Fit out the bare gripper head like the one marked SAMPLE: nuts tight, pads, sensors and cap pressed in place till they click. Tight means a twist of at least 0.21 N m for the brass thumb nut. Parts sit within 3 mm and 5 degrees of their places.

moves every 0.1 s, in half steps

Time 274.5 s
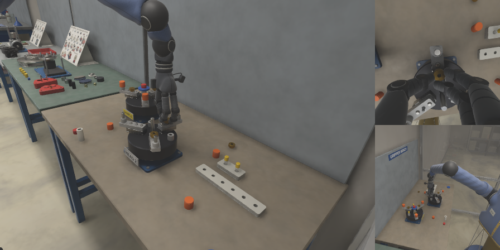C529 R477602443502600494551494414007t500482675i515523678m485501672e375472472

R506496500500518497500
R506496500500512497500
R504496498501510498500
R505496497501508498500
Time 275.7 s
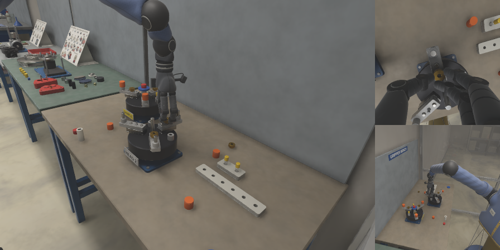C529 R478601444502600494539494408008t500482675i515523678m485503673e376471472

hold
hold
R505498497500504497500
R505498497500506497500
R505496497500506500500i500474488m500504503
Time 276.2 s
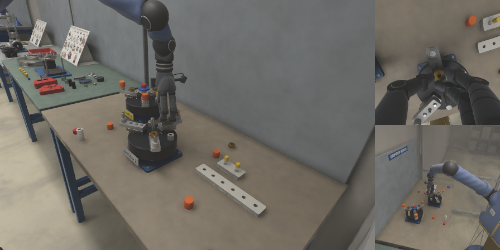C529 R478601444502600494536493407008t500482675i515523678m485503673e375471472

hold
hold
R504494495
R504492495
R504488495
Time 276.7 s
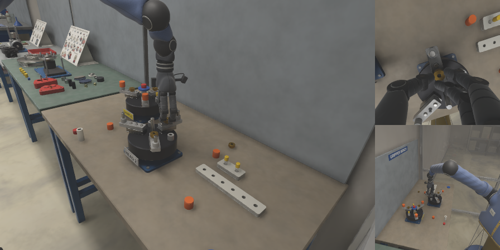C529 R478601444501600494536494407008t500482675i515523678m485503674e376471471

R504486495e504494495
R504484495
R504482495t500525487i500473487m500505502
R504482495500500497500t500524488i500478491m500493495
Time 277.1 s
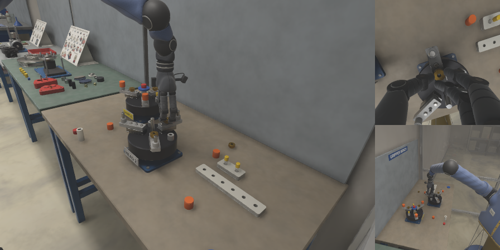C529 R478601444501600494536494407009t500482675i515523678m485503674e376470471

hold
hold
R504490495t500512495i500489496m500499500
R502500494t500499501i500501501m500505504
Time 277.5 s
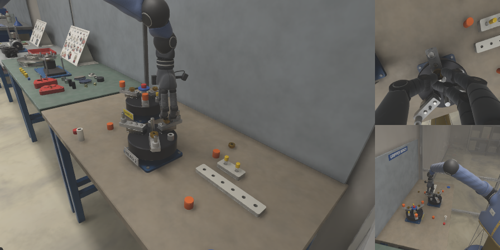C529 R478599444502600494536494407000t500488673i515517676m485499671e375469470

Rt500492503i500507502m500506504
Rt500491503i500509502m500507503
Rt500490502i500508500m500507501
R497506500t500484503i500510500m500518503
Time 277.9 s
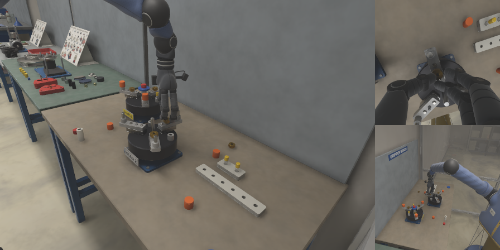C529 R479599443502600494535494407007t500485672i515526678m485504672e376469470

R497502500t500475504i500512500m500525504
R497494500t500471504i500507500m500532505
R498478499t500486502i500502500m500537505
R503458500t500499500m500516502
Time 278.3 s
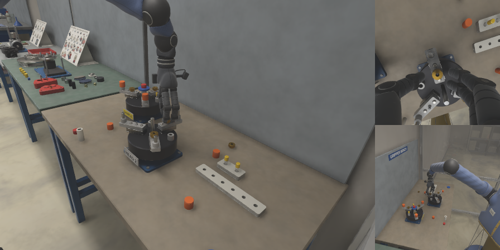C529 R479597444502600494535493407054t500459677i515534678m485538678e375468470

R523442501t500506500m500501501
R547440503503498500500m500493500e541474467
R577466505m500494500e576488462
R596498507m500497500e599512466
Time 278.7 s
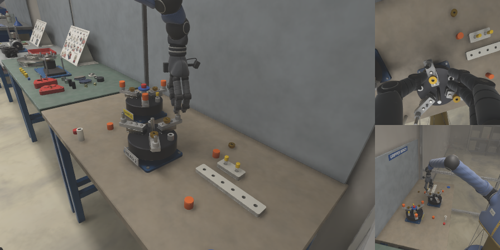C529 R491588445502600495536494407046t500465677i515533678m485534678e381463464

R604522509502500501500
R600534508504498501500
R594542509
R590548508504498498500
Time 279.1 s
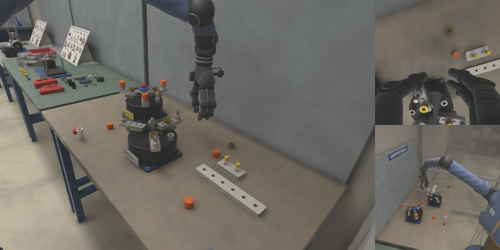C529 R511595447500600496537496407046t500465677i515533678m485533678e403470458

R590552508e601554467
R589556507504500498500
R589558507
R583564507504498498500
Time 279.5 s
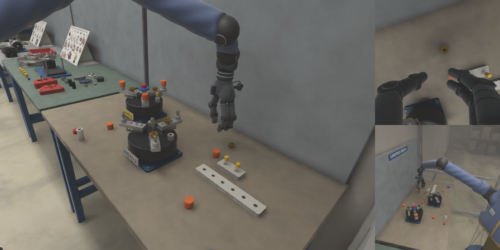C529 R533609449500600497537497407046t500465677i515533678m485533678e423481451

R576562506505498497500
R566558506
R544546503504500498500
R524532502
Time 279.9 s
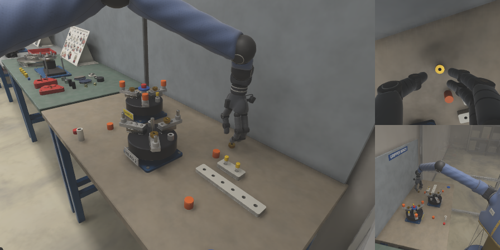C529 R545621450499600499538499408046t500465677i515533678m485533678e437494444

R510516501
hold
hold
R496496499
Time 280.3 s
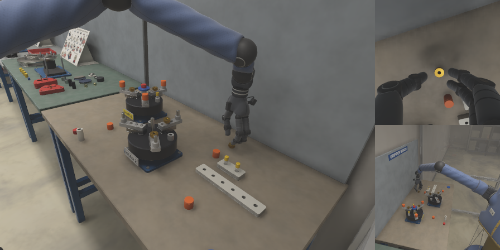C529 R546622450500600499538499408046t500465677i515533678m485533678e439496444

R497500497t500504500i500496500m500496500
R497512497t500505500
R497526495t500505500i500495500m500495500
R497530495t500505500i500496500m500496500
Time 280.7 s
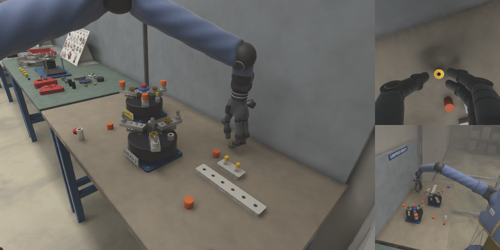C529 R546627449500600499538499408037t500470676i515529678m485529678e439498444

R497526495t500505500i500496500m500496500
R497516497t500505500i500496500m500496500
R497510497t500505500i500496500m500496500e515518492
Rt500505500i500496500m500496500e513512490
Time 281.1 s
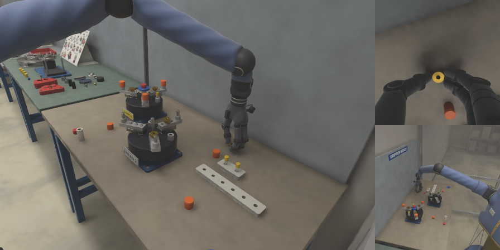C529 R546631449500600499538499408026t500476676i515524678m485525678e440501445

Rt500505500i500496500m500496500
R497498500t500505500i500496500m500496500
Rt500499500i500496500m500496500
Rt500499500i500501500m500496500
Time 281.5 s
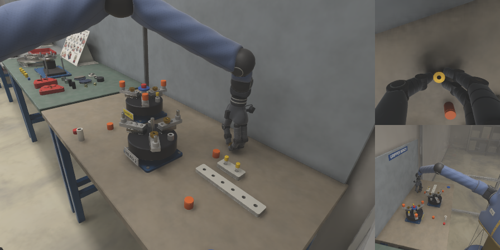C529 R546631449500600499538499408020t500478677i515522678m485520678e440500445

Rm500496500
Ri500501500m500496500
Rm500501500
Rt500504499i500496499m500498499
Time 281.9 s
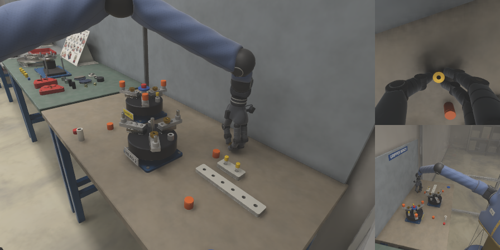C529 R546631449500600499538499408021t500478677i515523678m485519678e440501444

Rt500509497i500492498m500495498
Rt500512496i500490497m500491497
R497496497
R497492497i500491497
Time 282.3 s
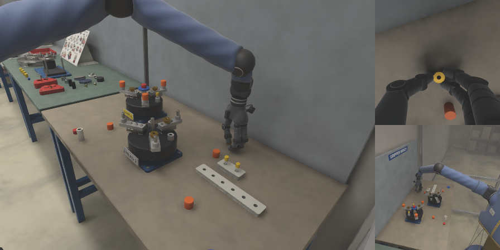C529 R546631449500600499538499408017t500480676i515521678m485517678e440501445

R496478499
R493458499m500492497
R481434497
R468416494
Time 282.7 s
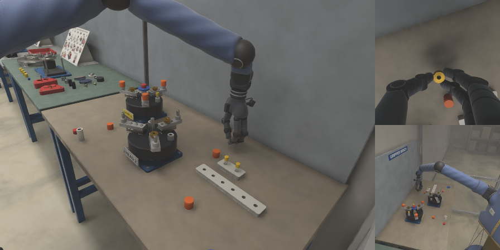C529 R544621449500600500538500408017t500480676i515521678m485517677e438495445

R448410493
R434412491e446438515
R421422491e438442521
R412430489e433446524
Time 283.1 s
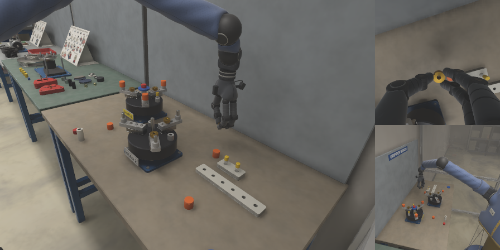C529 R530604447501600500538500408017t500480676i515521678m485517677e424481449

R407438487497498500500e427452528
R404444487
R400450489
R398456487
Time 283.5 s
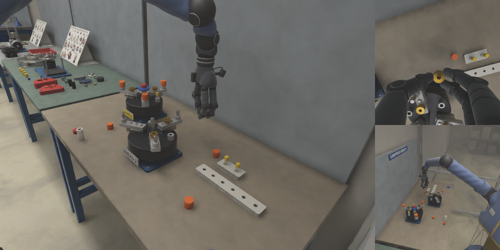C529 R512594445502600500539499408017t500480676i515521678m485517677e404469456

R397462486e423470524
R392468485e421472522
R392472485e418476523
R391476487e417482524
